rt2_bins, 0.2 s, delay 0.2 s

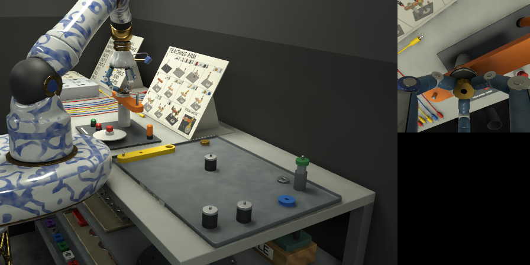R 420 446 139, 0 0 -100, -83 -56 -1, 27, tips 0 -21 132, 19 10 132, -19 12 132. Base. Camera -82 -987 499, 47 82 -32, 87 -49 3

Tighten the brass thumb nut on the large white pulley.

0 128 128 128 128 128 41 235 128 128 128 127 128 128 128 127 127 128 128 128
